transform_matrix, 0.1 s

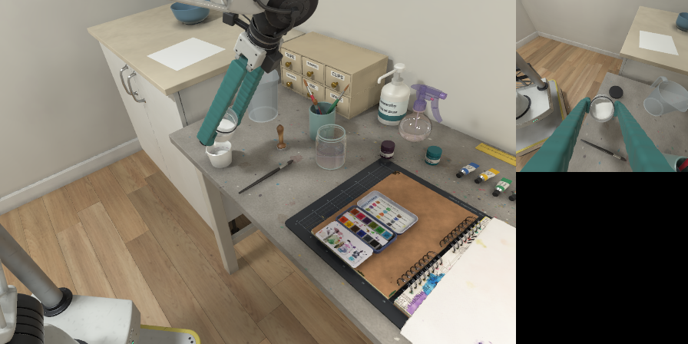R 434 523 143, -48 27 -83, 50 86 0, 79. Camera 696 -217 643, -18 73 -66, 98 15 -10
matrix: -0.720 0.502 -0.479 0.434 0.421 0.865 0.274 0.523 0.552 -0.004 -0.834 0.143; gripper: 0.079

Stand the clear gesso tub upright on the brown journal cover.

matrix: -0.758 0.503 -0.415 0.464 0.446 0.864 0.233 0.503 0.476 -0.009 -0.880 0.148; gripper: 0.066
